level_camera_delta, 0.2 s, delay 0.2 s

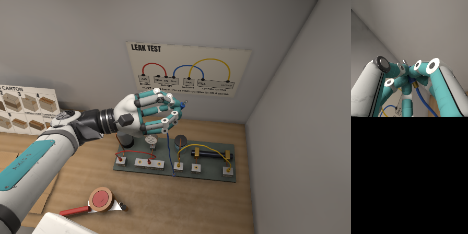R 2 416 287, 97 1 25, -1 100 0, 14, tips 0 -13 142, 9 -3 140, 13 10 143, -13 10 143, -9 -3 140. Base. Camera 1069, 0 85 53, 100 0 0

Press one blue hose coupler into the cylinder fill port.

R500500500500500500486t500502499i497502498m490496495r510495495l503501499 B500500500
